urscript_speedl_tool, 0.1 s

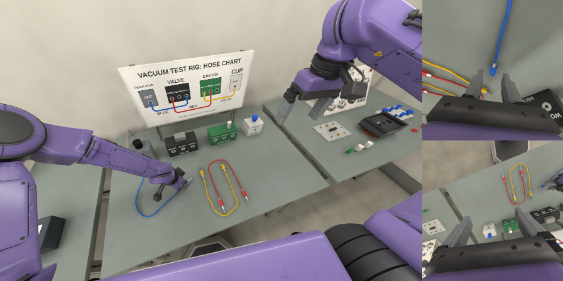R 241 262 304, 0 100 0, -98 0 -18, 94. L -133 649 278, 21 95 23, -74 0 67, 40. Base. Head -10 50. Camera 697, 0 77 64, 100 0 0

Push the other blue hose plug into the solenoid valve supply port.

speedl(in_tool([0.000, 0.000, 0.000, 0.00, 0.00, 0.00]), a=5) # right
rq_move(0) # right
speedl(in_tool([0.017, 0.001, 0.062, 0.00, 0.00, 0.00]), a=5) # left
rq_move(146) # left
set_base([0.000, 0.000, 0.00])
set_head([0.00, 0.00])
